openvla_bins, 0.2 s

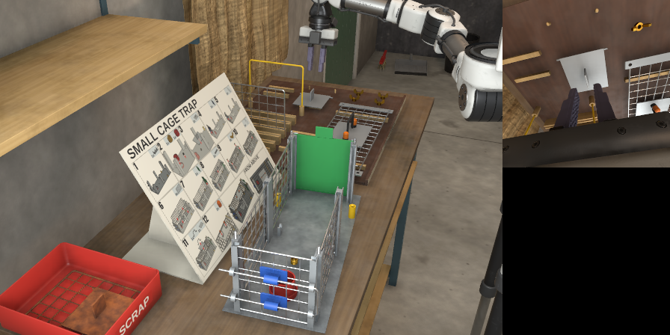R 202 -315 1712, -5 93 36, 92 18 -34, 24. Base. Camera 732, -2 -86 -51

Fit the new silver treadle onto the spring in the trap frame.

128 134 130 128 128 128 56 128 128 128
